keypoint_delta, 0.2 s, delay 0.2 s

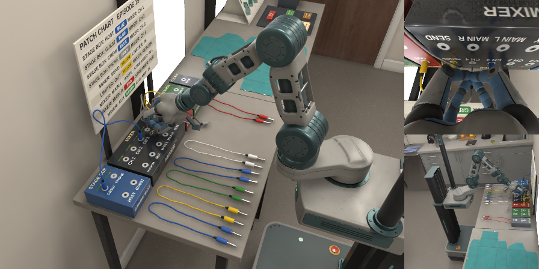R -158 806 924, -68 69 27, -71 -50 -50, 7, tips 0 -12 153, 8 0 152, 0 14 156, -13 0 155. Base. Camera 1758, 1 68 73, 100 -2 0

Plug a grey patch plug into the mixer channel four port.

R500503500493495497503501504t500504498i495500497m500487492r512500493 B500500500
